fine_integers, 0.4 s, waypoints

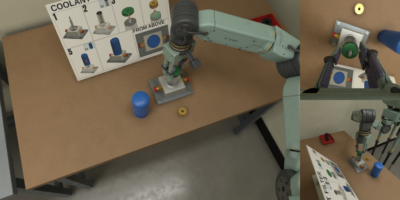R 669 272 146, 0 0 -100, -47 88 0, 46. Base. Camera 260 433 883, 38 -7 -92, -16 -99 1
66927,27173,14579,7668,-30415,7,4605,0,0,0

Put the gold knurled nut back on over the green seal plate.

66910,27159,14915,7667,-30409,12,5776,14,3,-1
